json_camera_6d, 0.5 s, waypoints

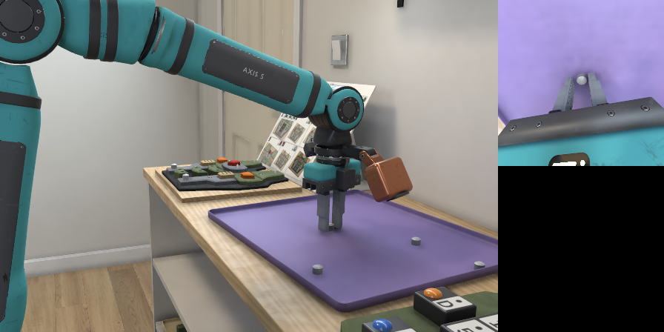R 158 111 1001, 0 98 20, 80 -12 58, 26. Base. Camera 333, 0 -98 -21
{"arm": {"position": [0.158, 0.111, 1.001], "rotation": [-0.595, -0.167, 0.786, 0.804, -0.119, 0.583], "gripper": 0.026}, "base": [0.000, 0.000, 0.000]}

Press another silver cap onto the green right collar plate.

{"arm": {"position": [0.158, 0.108, 0.999], "rotation": [-0.595, -0.168, 0.786, 0.804, -0.121, 0.583], "gripper": 0.007}, "base": [0.000, 0.001, 0.000]}
